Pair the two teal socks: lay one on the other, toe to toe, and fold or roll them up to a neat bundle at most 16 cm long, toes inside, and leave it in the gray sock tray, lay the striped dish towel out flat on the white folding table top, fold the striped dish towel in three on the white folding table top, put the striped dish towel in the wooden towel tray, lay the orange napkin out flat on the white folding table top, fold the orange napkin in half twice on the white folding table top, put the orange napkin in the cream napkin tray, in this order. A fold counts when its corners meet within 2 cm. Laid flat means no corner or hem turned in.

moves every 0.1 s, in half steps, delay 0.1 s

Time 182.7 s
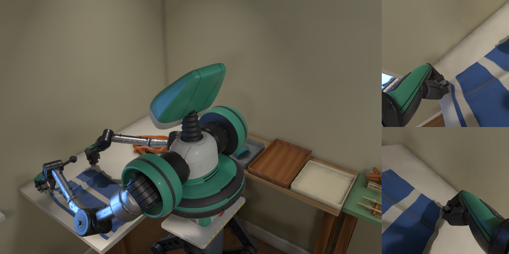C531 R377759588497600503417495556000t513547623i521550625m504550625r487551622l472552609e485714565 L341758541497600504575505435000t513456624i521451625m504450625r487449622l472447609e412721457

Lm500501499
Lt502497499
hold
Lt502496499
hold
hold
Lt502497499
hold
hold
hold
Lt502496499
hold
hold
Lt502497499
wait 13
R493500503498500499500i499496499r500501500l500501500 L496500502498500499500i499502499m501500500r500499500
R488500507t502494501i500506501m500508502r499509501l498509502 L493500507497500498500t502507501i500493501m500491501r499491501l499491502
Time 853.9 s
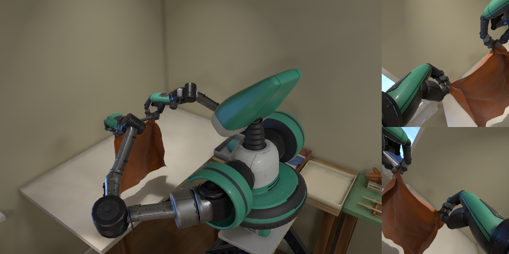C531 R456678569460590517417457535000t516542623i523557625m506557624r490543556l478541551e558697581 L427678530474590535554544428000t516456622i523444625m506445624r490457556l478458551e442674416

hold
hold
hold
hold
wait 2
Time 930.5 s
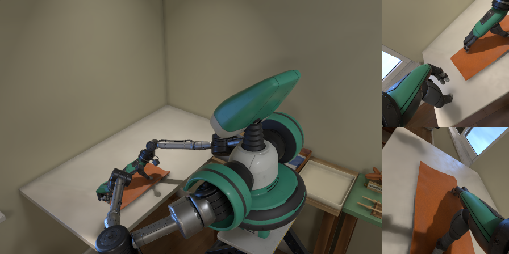C531 R431772562499600500407499463096t513463606i521630607m504630608r487631604l469625583e533710556 L419745504501600500574500432031t515476624i524431625m506430625r490460566l479461559e447691403

R500506504499526502500
R498506506499526502500t504502502
R500506504499526502500
R501506503499526502500
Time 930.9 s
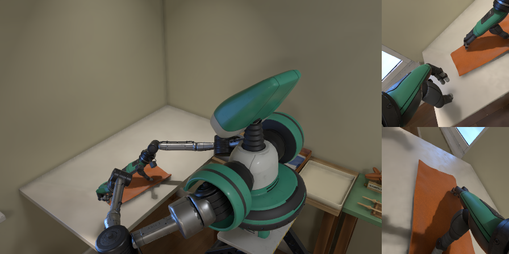C531 R431772564499600500402499481096t514463606i521630607m504631608r487631604l469625583e536712558 L419745504501600500574500433031t515476624i524431625m506430625r490460566l479461559e447691403

R499506502499526502500t503502502
R498506503499526502500t503502502
R500506504499526502500t503502502
R500506504501524503500m499499501
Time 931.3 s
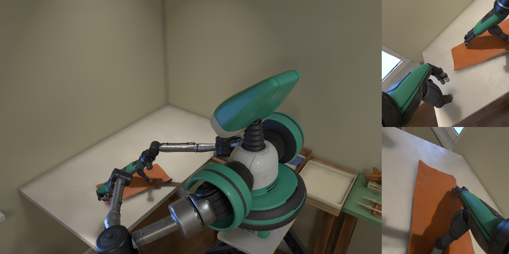C531 R430772565499600499400499502096t515463606i521630607m504631608r487631604l469625583e538714558 L419745504501600500574500433031t515476624i524431625m506430625r490460566l479461559e447691403

R498506503502522501500
R499508502500518500500
R500508500499512502500
hold
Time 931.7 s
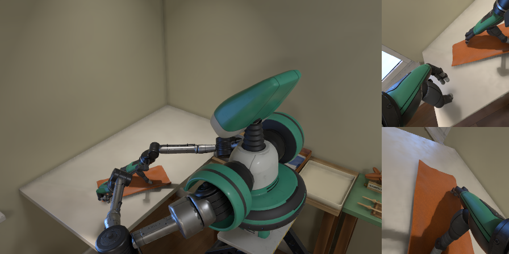C531 R430772565499600500401499513096t516463606i521630607m504631608r487631604l469625583e538714557 L419744504501600500574500433031t515476624i524431625m506430625r490460566l479461559e447691403

hold
R502508501502502501500t502503503
R500506504502506501500
R498506506502512501500
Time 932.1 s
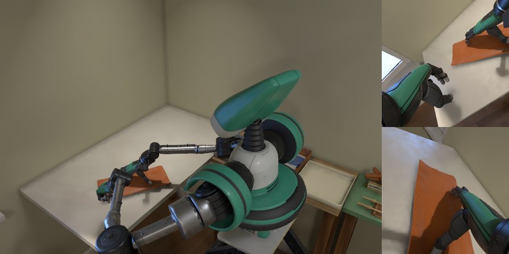C531 R430772565499600500401499515096t516463606i521630607m504630608r487631604l469625583e538715557 L419744504501600500574500433031t515476624i524431625m506430625r490460566l479461559e447691403

R498506506502520501500
R498506506502524501500t501503503
R498506506499528502500
R498506506499530502500
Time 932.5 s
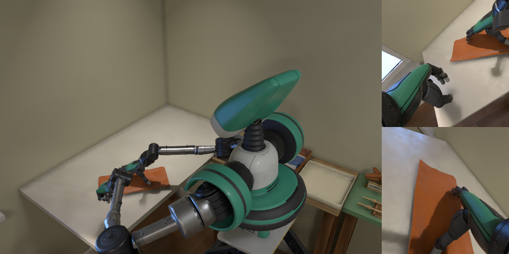C531 R429772567499600501404499529096t516463606i521630607m504630608r487631604l469625583e538715556 L419744504501600500574500432031t515476624i524431625m506430625r490460566l479461559e447691403

R497506505502530501500t501503502
R498508503502530501500
R500506504502530501500
R501506503502530501500
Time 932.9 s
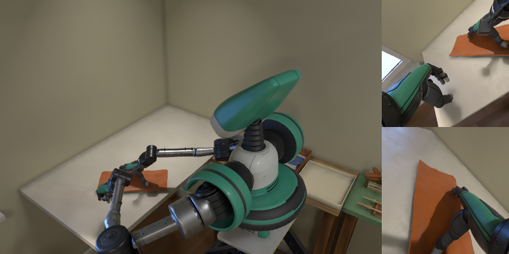C531 R429772568499600501414499551096t515464606i521630607m504630608r487631604l469625583e535715553 L419744504501600500574500433031t515476624i524431625m506430625r490460566l479461559e447691403

R501506503502530501500
R502506501500530500500
R503506502502532501500
R503506502502532501500t503503502
